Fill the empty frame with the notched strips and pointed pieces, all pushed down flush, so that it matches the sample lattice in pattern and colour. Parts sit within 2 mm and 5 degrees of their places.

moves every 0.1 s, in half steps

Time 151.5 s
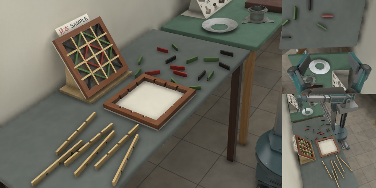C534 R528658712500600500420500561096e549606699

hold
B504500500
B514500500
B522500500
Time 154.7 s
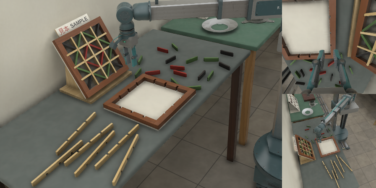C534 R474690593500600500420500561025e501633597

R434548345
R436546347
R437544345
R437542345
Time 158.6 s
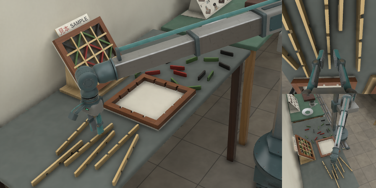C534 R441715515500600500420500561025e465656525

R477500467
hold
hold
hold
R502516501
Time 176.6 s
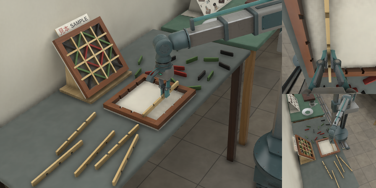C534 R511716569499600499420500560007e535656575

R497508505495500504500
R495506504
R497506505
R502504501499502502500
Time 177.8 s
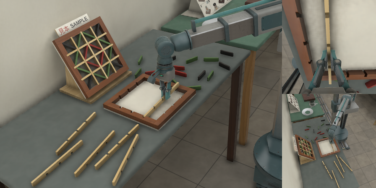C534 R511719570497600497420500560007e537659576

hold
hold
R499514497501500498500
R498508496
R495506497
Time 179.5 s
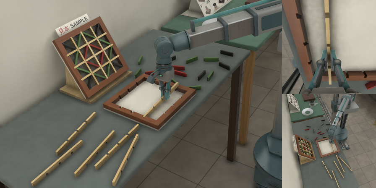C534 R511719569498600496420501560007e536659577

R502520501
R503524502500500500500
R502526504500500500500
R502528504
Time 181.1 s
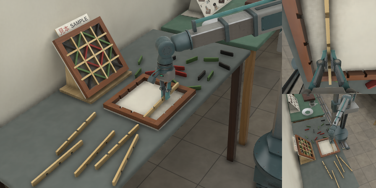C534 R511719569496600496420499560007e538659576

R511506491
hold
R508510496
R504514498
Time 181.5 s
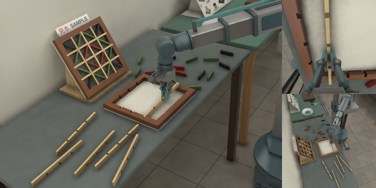C534 R511719569496600497420499560007e538658576

R500516500498500496500
R499520502
R500524500
R500526500
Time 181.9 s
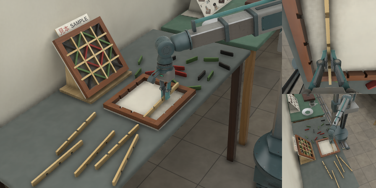C534 R511719569497600496420500560007e537659576

hold
R500526500501500498500
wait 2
R498516499
R497508498502500497500
R496504499
R494504501
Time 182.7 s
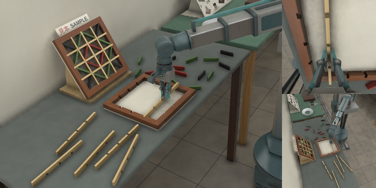C534 R511719569497600496420500560007e537659577

hold
R493506503
hold
R492504504
R491504506
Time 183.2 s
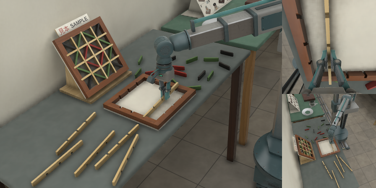C534 R510719569498600495420501560007e536659577

hold
R488506506
hold
R497510501
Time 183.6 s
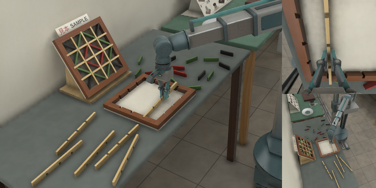C534 R510719570498600496419501559007e535659577

R503512495502504501500
R506516495
R506518495
R508522496
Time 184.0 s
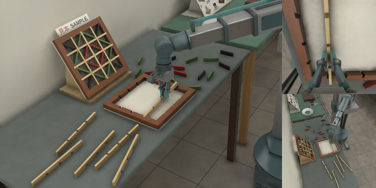C534 R510719570497600497419499559007e536659576

R507526497498504499500
hold
hold
hold
R506514495501504496500
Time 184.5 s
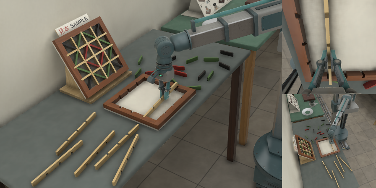C534 R510719570496600497419499559007e536659576

R506504495
R507504493
R507504493
R505504493
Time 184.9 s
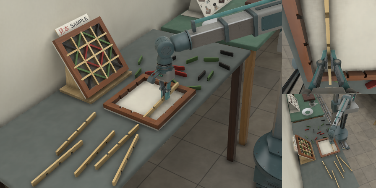C534 R511719569497600496420500560007e537659576

R505504493
R506504495
R507504493
hold
R510504492
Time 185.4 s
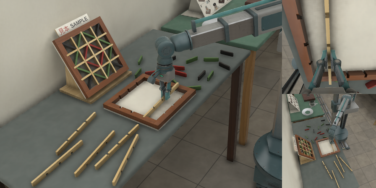C534 R511719569497600497420499561007e537658576

R511506491
hold
R501510498
R496512502498494499500
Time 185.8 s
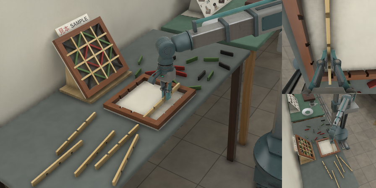C534 R512719568497600497421499562007e538658575

R494516505
R493518507
R493522507
R495526507
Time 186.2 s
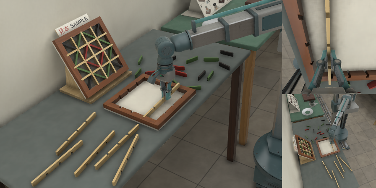C534 R511719568498600496421501561007e537659576

hold
R495526507502496501500
hold
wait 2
R495510507
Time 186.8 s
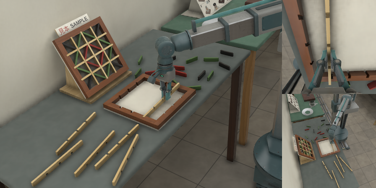C534 R511719568497600495421501561007e537659576

R497492505
R497474505
R499460504
R502458504
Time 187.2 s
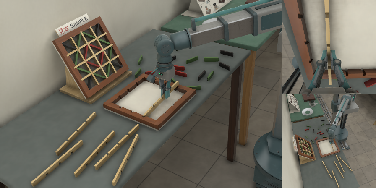C534 R511716569497600496420500560007e537656576

R501470506499500502500
hold
hold
R500498500
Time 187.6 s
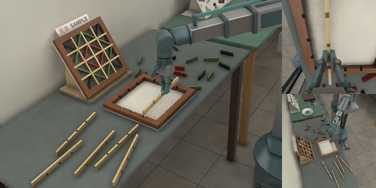C534 R511712570497600496420500560007e537653577

hold
hold
R498508499497500501500
R496514495
R498518496
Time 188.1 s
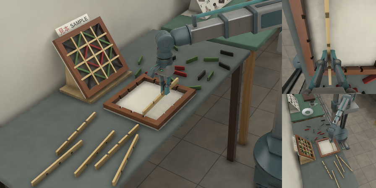C534 R511713570496600495420500560007e537654577

R499516497
R502510497
R503506495
R502504494
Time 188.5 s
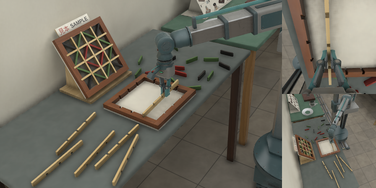C534 R511715569496600495420500560007e537655577

R502504494
R499504494497498501500
R496506495496498502500
R497508498495498504500
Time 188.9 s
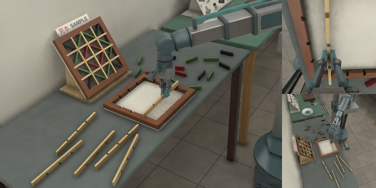C534 R511716568495600494421500561007e538656577

R497510501494498505500
R496510502
R495510504495500504500
R492508504496500502500
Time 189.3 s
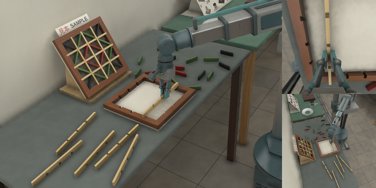C534 R510717569493599491420500560007e539657578

R495506504
R499506502
R504506501498500503500
R507508497
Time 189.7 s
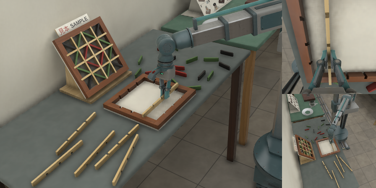C534 R510718569493599490420500560007e539658579

R509508497
R506508499
R503512502501500498500
R502520501
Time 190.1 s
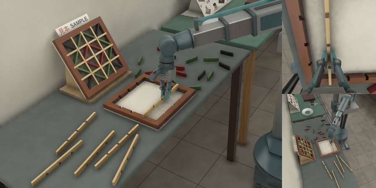C534 R511719569491599490420499560007e540659579

R502526501
R502522501
hold
hold
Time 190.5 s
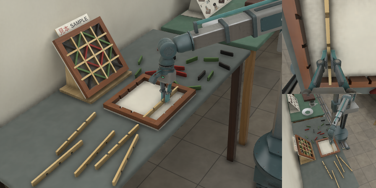C534 R511722569492599490420500560007e540662579

hold
R502504501501500498514
R502504501501500498509
hold
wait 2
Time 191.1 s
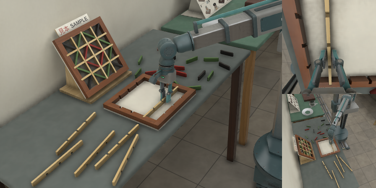C534 R511722569492599490420500560016e540662579

R500502500
R500498500
R500478500
R498454496500500500508
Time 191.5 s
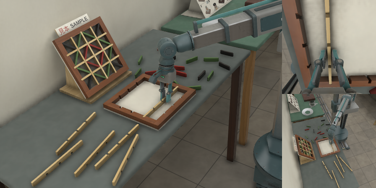C534 R511721569492599490420500560016e540661579

R488436479
R471436454501500498500
R448452421502498497500
R428470392505498496500
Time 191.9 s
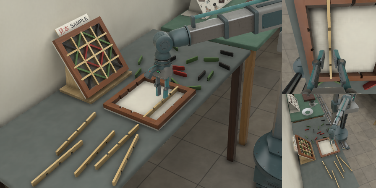C534 R506711561493599491420500560024e536653574

R412488377505498496500
R405496369505498496500
R404500368505498496500
R403500370505498496500
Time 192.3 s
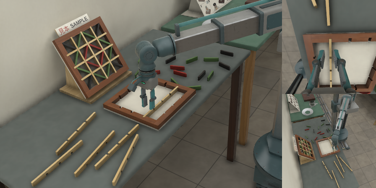C534 R491710540496600494419500559024e519651554

R403502370505498496500
R403500370505498496500
R406500368506498495500
R412498370505498496500
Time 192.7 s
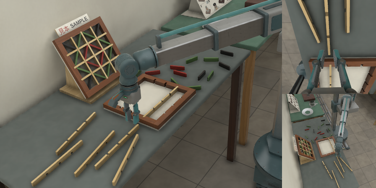C534 R475710519499600497419500558024e501652533

R418506378505498496500
R426516396504498498500
R442526419
R459530443
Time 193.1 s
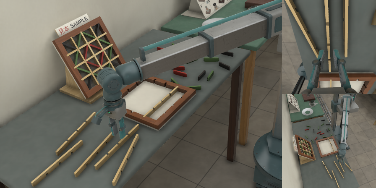C534 R463713503500600500418500557024e487653515

R477522467
hold
hold
hold
hold
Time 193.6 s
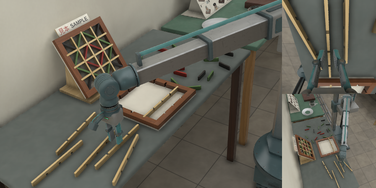C534 R461715500500600500418500557024e484656511

R507516507
R512532511
R512544511
R508544506
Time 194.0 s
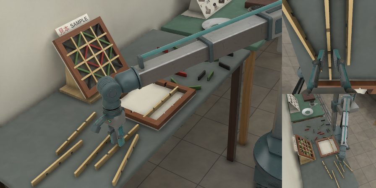C534 R463719501500600499418500557024e485659512

R503532502
hold
hold
R500502500500498500476
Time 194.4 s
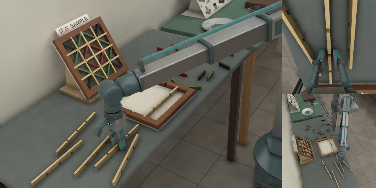C534 R463723501500600499418500557024e486663512

hold
hold
hold
hold
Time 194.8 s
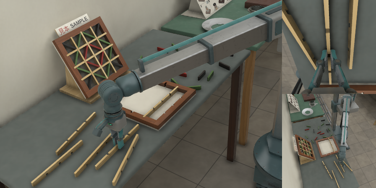C534 R463723501500600499418500557008e486663512

hold
hold
hold
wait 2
R501474498
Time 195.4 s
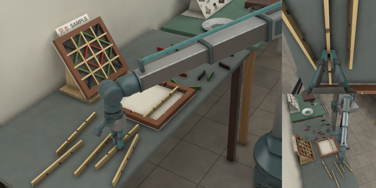C534 R463723501500600499417500557007e486663512

R506448502
R516422526501502498500
R530416559
R543434600
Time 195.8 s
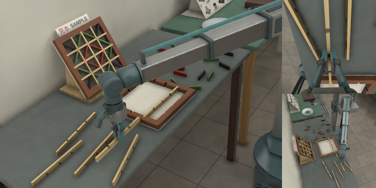C534 R465713504500600500418500557007e488654515

R555460628501502498500
R562486647503504499500
R563498655504504498500
R564504661504504498500
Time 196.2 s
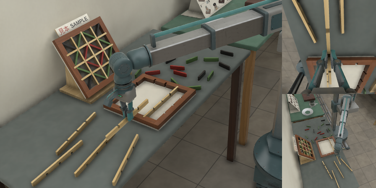C534 R474708526501600501419500558007e497650535

R565506663504504498500
R565502663504504498500
R565500659504504498500
R561504648
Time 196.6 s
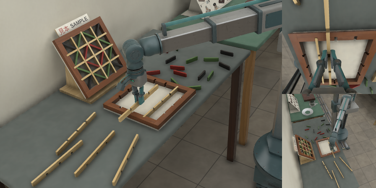C534 R485709553502600502420500560007e508650558

R555514632504502498500
R544524603
R532528573
R519522540
